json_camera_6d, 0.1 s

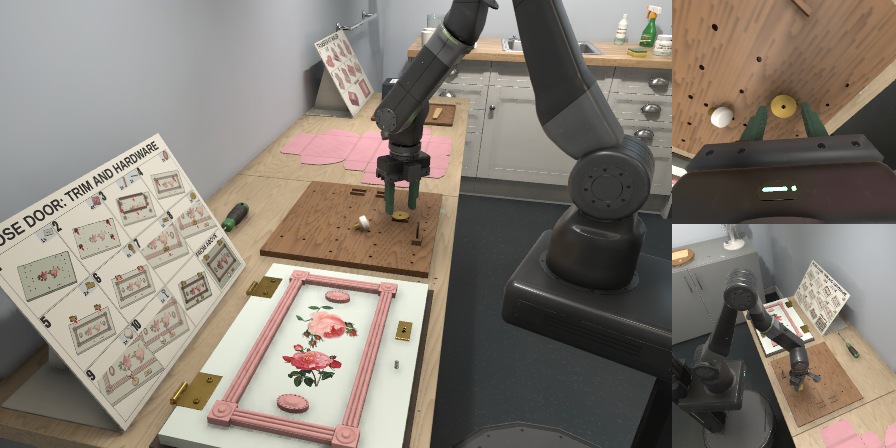R 147 -41 1189, 0 89 46, 90 -20 39, 49. Base. Camera 545, 0 -89 -46
{"arm": {"position": [0.147, -0.041, 1.189], "rotation": [-0.437, -0.415, 0.798, 0.899, -0.200, 0.389], "gripper": 0.049}, "base": [0.000, 0.000, 0.000]}

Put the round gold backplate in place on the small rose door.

{"arm": {"position": [0.146, -0.032, 1.193], "rotation": [-0.430, -0.416, 0.801, 0.903, -0.197, 0.382], "gripper": 0.049}, "base": [0.000, 0.000, 0.000]}
